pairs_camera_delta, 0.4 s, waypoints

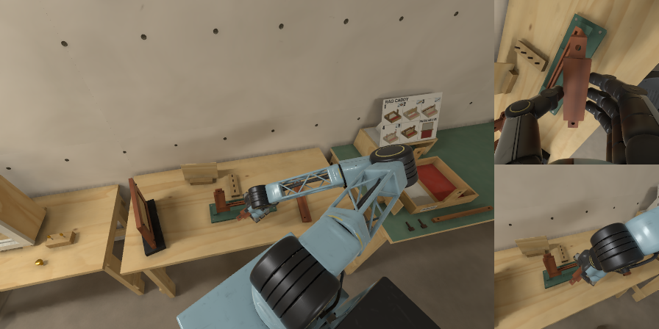R 32 218 1168, -7 32 94, 62 76 -22, 38, tips 0 -34 175, 30 28 178, 0 27 178, -30 27 178. Camera 1182, 0 -67 -74

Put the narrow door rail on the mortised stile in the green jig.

position x=+30 y=-37 z=+12 rotation rx=+20.9 ry=-3.8 rz=-19.2 grip=-15 thumb thumb_x=+0 thumb_y=+21 thumb_z=-7 index index_x=+0 index_y=-11 index_z=-3 middle middle_x=+0 middle_y=-13 middle_z=-4 ring ring_x=+0 ring_y=-11 ring_z=-3
